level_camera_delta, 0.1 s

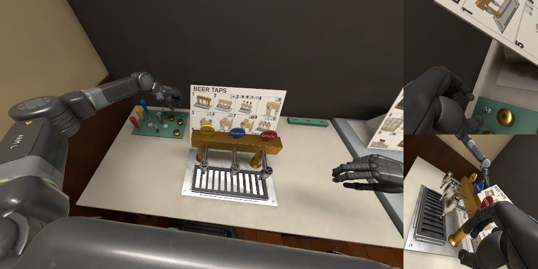R 412 397 127, -36 91 18, -82 -40 41, 26, tips 15 26 124, 24 67 126, 7 68 126, -10 40 66, -21 39 60. L -139 490 558, 6 100 4, -78 7 -62, 15, tips 15 -25 124, 15 -68 125, 6 -43 75, -10 -40 66, -21 -39 60. Base. Head 7 52. Camera 618, 0 80 60, 100 0 0

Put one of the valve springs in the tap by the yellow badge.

R500500500500500500501t500499500i500499500m500500500r500500500l500500500 L507523515498500502501t500500501i500500500r500500500l500500500 B500500500 E499500
